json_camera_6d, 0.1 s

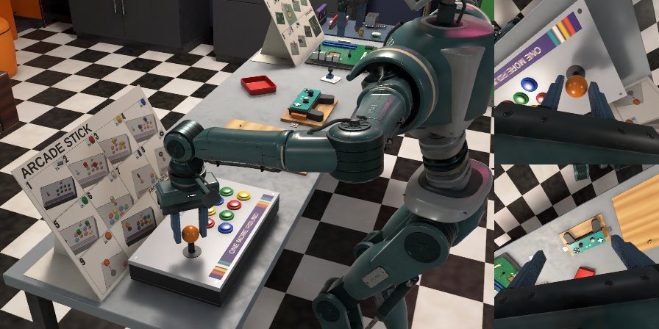R 303 -401 1571, -1 85 53, -59 42 -69, 110. L -112 136 1058, -2 85 53, -92 19 -33, 41. Base. Camera 1629, 1 -85 -53
{"right": {"position": [0.303, -0.401, 1.571], "rotation": [0.811, 0.317, -0.492, -0.585, 0.421, -0.693], "gripper": 0.110}, "left": {"position": [-0.112, 0.136, 1.058], "rotation": [0.383, 0.491, -0.782, -0.924, 0.188, -0.334], "gripper": 0.041}, "base": [0.000, 0.000, 0.000]}

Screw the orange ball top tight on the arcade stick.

{"right": {"position": [0.303, -0.401, 1.571], "rotation": [0.811, 0.317, -0.492, -0.585, 0.421, -0.693], "gripper": 0.110}, "left": {"position": [-0.112, 0.136, 1.059], "rotation": [0.713, 0.373, -0.593, -0.701, 0.370, -0.610], "gripper": 0.041}, "base": [0.000, 0.000, 0.000]}
